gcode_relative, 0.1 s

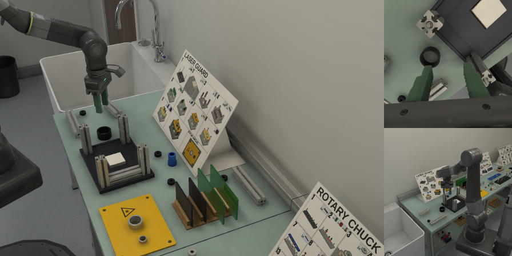R 403 -207 1053, 0 -1 -100, -86 -50 1, 44. Base. Camera -377 -1413 1923, 59 58 -57, 70 -72 -1

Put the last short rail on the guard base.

G91 G1 X11.6 Y13.2 Z-1.5 A-0.1 B-0.2 C-3.4 S43.8
